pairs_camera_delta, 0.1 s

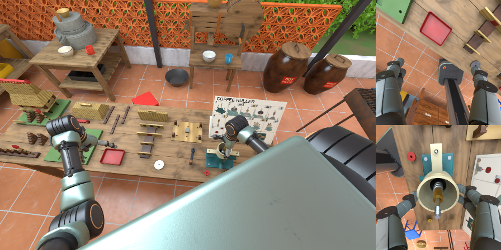R 202 130 808, 0 54 84, 10 -84 54, 69, tips 0 -45 145, 12 41 146, -12 40 147. L -429 132 709, 0 54 84, 90 -37 24, 126, tips 0 75 145, 12 -74 147, -12 -74 147. Base. Head -26 57. Camera 1680, 0 -54 -84

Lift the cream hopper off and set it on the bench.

R: position x=+0 y=-16 z=-24 rotation rx=+0.0 ry=+0.0 rz=-0.1 grip=-15 thumb thumb_x=+0 thumb_y=+30 thumb_z=-6 index index_x=+0 index_y=-25 index_z=-4 middle middle_x=+0 middle_y=-24 middle_z=-4 | L: position x=+0 y=+0 z=+0 rotation rx=+0.0 ry=+0.1 rz=+0.0 | base forward=+0 left=+0 turn_left=+0.0
